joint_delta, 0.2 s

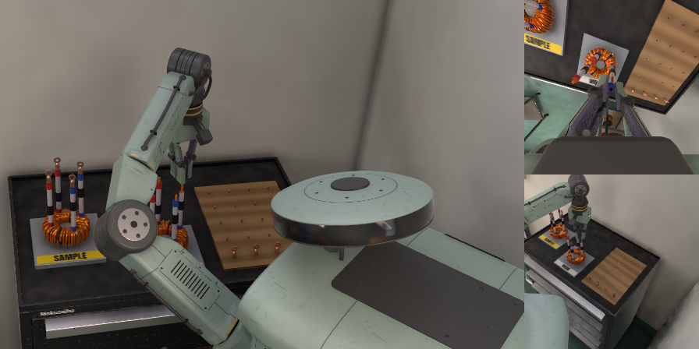R joints -24 122 63 85 -123 -115 -55, 615 -210 198, 0 0 -100, -36 -93 0, 10. Torso joints 619. Base. Camera -288 1022 1244, 41 -72 -56, -83 -56 10

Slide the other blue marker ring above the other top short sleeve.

R501494504509504507496490 B500500500
